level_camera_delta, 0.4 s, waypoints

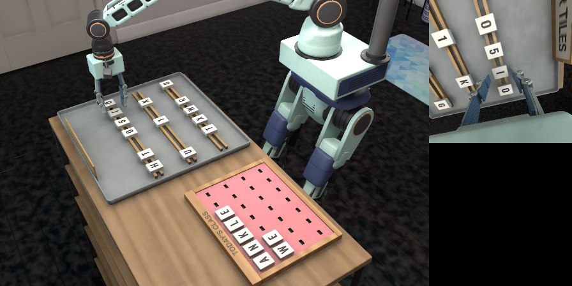R -341 895 1222, 0 100 0, -86 0 -52, 58. Base. Camera 957, -1 66 75, 100 1 0

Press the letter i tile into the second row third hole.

R500519498500500500500 B500500500
